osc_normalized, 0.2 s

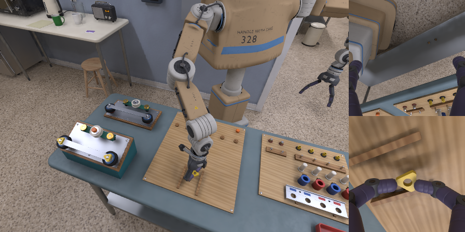R 425 -458 909, 0 0 -100, -43 91 0, 21, tips 0 -21 130, 0 17 131. L 293 341 982, 8 -24 -97, 94 34 0, 126, tips 0 75 146, 0 -74 147. Base. Camera 753 -684 1653, -65 26 -71, 37 93 0

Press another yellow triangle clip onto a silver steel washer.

[-0.041, -0.010, 0.042, 0.000, 0.000, 0.000, 0.91, 0.000, 0.000, 0.000, 0.000, -0.006, -0.002, 0.000, 0.000, 0.000, 0.000, 0.000, 0.000, -1.00, 0.000, 0.000, 0.000, 0.000, 0.000, 0.000, 0.000, 0.000, 0.000]
